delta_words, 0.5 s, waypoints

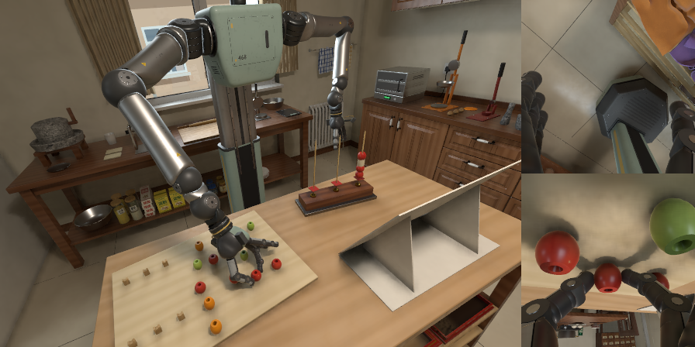R -70 561 428, 47 84 -28, 52 0 86, 26, tips 0 -23 145, 23 102 130, 0 21 147, -23 102 130. L 377 546 1216, 11 99 -13, -45 -7 -89, 126, tips 0 76 145, 23 -74 147, 0 -74 147, -23 -74 147. Base. Camera 1431, -5 50 87, 100 9 0

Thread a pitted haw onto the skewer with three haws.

R right 4 up 10 away 1 close 16t500505499i500490508m500493498r500490508 L right 0 B500500500
